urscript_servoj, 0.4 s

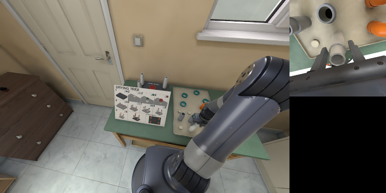R joints 27 34 113 0 33 -28, 360 -154 100, 0 0 -100, 0 -100 0, 52. Torso joints 508. Base. Head 10 51. Camera 16 166 769, 63 11 -77, 17 -99 0
servoj([0.4764, 0.5947, 1.9723, 0.0035, 0.5759, -0.4801])
rq_move(134)
set_torso([0.508])
set_base([0.000, 0.000, 0.0000])
set_head([0.1687, 0.8824])

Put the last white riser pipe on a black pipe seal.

servoj([0.4769, 0.6421, 1.9770, 0.0040, 0.5215, -0.4813])
